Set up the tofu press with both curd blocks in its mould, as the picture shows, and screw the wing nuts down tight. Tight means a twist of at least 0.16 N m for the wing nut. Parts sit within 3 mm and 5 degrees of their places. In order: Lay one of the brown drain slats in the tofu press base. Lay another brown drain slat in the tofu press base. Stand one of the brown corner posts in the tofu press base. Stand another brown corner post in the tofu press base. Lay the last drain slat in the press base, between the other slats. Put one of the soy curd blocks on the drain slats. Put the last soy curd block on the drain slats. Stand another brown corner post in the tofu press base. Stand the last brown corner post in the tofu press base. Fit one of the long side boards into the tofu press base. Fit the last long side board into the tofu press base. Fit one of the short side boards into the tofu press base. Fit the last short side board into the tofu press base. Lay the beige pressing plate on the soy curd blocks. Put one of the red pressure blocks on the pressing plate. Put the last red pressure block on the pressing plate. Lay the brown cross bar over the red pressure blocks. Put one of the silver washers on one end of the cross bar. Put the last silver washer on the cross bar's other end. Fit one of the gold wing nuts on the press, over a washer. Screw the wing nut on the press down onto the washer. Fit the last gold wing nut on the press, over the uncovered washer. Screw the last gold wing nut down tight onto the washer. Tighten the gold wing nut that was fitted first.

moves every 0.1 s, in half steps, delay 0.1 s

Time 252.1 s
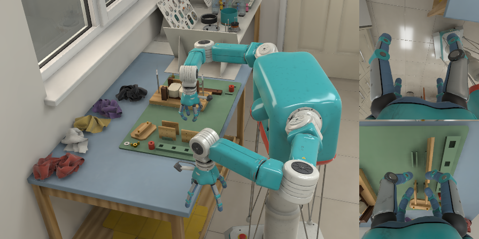C534 R497770647500600500410500456039t500474623i526500624m500526623r474500623e514725717 L505750507500600500446500584126t500573623i573500623m500427623r427500623e565701467

R510508463
R505518483
R502522494
R503522499
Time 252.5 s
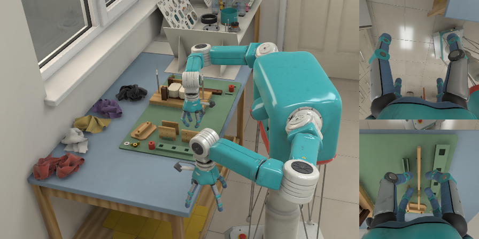C534 R498774642500600500410500456039t500474623i526500624m500526623r474500623e512728713 L505750507500600500446500584126t500573623i573500623m500427623r427500623e565701467

R502518501
R502514501
R502510501
R502506501
